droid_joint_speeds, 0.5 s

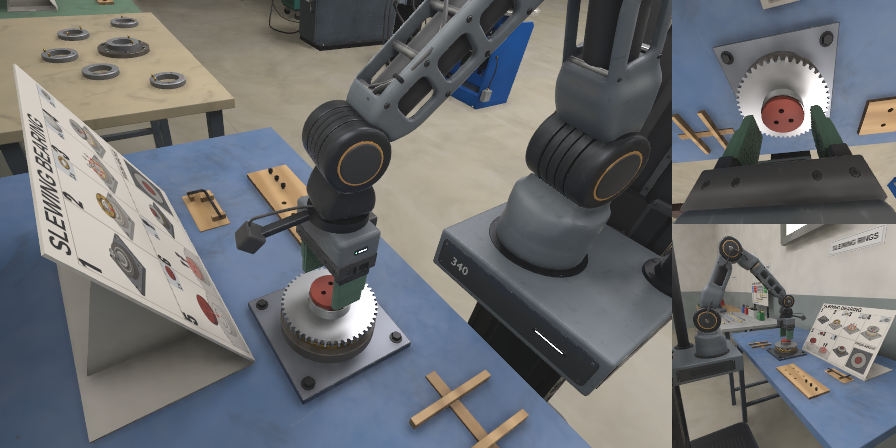R joints 10 16 120 0 43 -10, 434 -69 101, 0 0 -100, -1 -100 0, 61. Torso joints 505. Base. Camera 652 214 482, -47 -61 -63, -83 55 8

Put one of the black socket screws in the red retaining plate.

[0.50, -0.05, -0.03, 0.00, 0.07, -0.51, 0.58, 0.000, 0.000, 0.000, 0.000]
